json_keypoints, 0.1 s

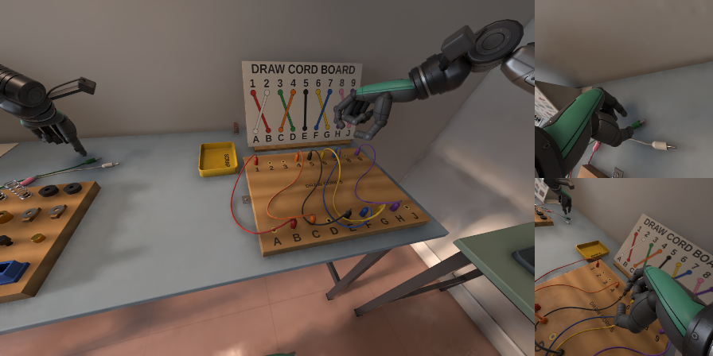R 535 -277 968, -8 31 -95, 89 45 7, 13, tips 17 27 107, 17 67 108, 6 44 74, -10 40 66, -22 39 59. L 724 402 852, 1 0 -100, -80 -60 0, 11, tips 15 -28 124, 15 -66 126, 6 -43 74, -10 -40 66, -22 -39 60. Base. Camera 214 -18 1164, 71 -18 -69, -19 -98 6
{"right": {"points": [544.0, -313.7, 1082.3, 520.0, -284.6, 967.2, 549.7, -269.4, 969.7], "thumb": [17.4, 27.1, 106.8], "index": [17.2, 67.4, 108.2], "middle": [5.7, 43.6, 73.7], "ring": [-9.9, 39.9, 65.8], "little": [-21.5, 39.2, 59.3]}, "left": {"points": [723.2, 401.8, 971.6, 711.6, 392.3, 851.6, 736.5, 410.9, 851.7], "thumb": [15.2, -28.4, 124.3], "index": [14.9, -65.7, 125.8], "middle": [6.2, -43.4, 74.2], "ring": [-10.0, -40.0, 65.9], "little": [-21.5, -39.1, 59.6]}, "base": [0.0, 0.0, 0.000]}

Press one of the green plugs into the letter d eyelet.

{"right": {"points": [544.1, -313.6, 1082.3, 520.1, -284.5, 967.1, 549.7, -269.4, 969.6], "thumb": [17.6, 26.8, 107.1], "index": [17.2, 67.0, 108.1], "middle": [5.7, 43.5, 73.6], "ring": [-10.0, 40.4, 65.7], "little": [-21.1, 39.1, 58.9]}, "left": {"points": [727.3, 395.1, 947.1, 715.7, 385.4, 827.1, 740.4, 404.0, 827.2], "thumb": [15.3, -28.3, 124.3], "index": [14.7, -65.5, 125.7], "middle": [6.0, -43.5, 74.4], "ring": [-10.0, -40.0, 66.1], "little": [-21.1, -38.9, 59.7]}}
